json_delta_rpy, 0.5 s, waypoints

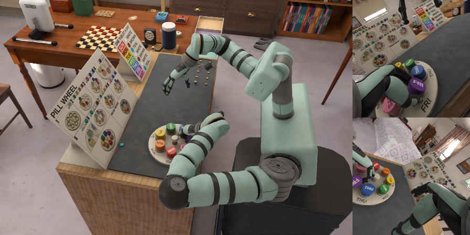R 503 -123 170, 0 0 -100, 79 62 0, 81, tips 13 -11 103, 18 88 104, 3 89 105. L 414 13 48, -3 -29 -96, -99 10 0, 31, tips 13 -18 104, 17 -61 105, 3 -62 105. Camera 325 713 881, 15 -68 -72, -98 -22 1

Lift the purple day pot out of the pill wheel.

{"right": {"position": {"x": 0.0, "y": -0.1, "z": 0.0}, "thumb": {"thumb_x": 0.2, "thumb_y": -0.7, "thumb_z": -0.1}, "index": {"index_x": -0.1, "index_y": 0.2, "index_z": 0.1}, "middle": {"middle_x": 0.1, "middle_y": -0.4, "middle_z": -0.2}}, "left": {"position": {"x": 0.0, "y": 0.1, "z": 0.1}, "grip": 0.20, "thumb": {"thumb_x": 0.9, "thumb_y": -12.6, "thumb_z": -2.8}, "index": {"index_x": 0.6, "index_y": 10.1, "index_z": -1.8}, "middle": {"middle_x": 0.7, "middle_y": 4.8, "middle_z": -1.3}}}
